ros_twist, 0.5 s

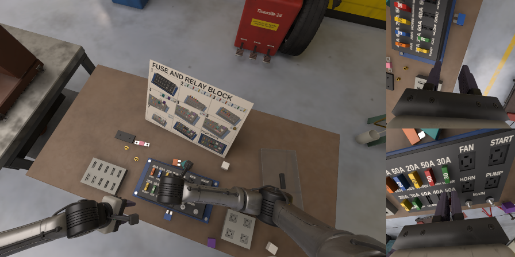R 252 47 931, 1 0 -100, -50 -87 0, 8. L 225 219 971, 0 -34 -94, -89 43 -15, 39. Base. Head -11 69. Camera 215 -11 1660, 36 -7 -93, -20 -98 0

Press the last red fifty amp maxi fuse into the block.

right_twist: {linear: {x: 0.000, y: 0.000, z: 0.000}, angular: {x: 0.00, y: 0.00, z: 0.00}}
right_gripper: {position: 0.000}
left_twist: {linear: {x: -0.057, y: 0.003, z: -0.030}, angular: {x: 0.35, y: -0.41, z: -1.65}}
left_gripper: {position: 0.039}
cmd_vel: {linear: {x: 0.000, y: 0.000}, angular: {z: 0.000}}
head: {pan: 0.00, tilt: 0.00}
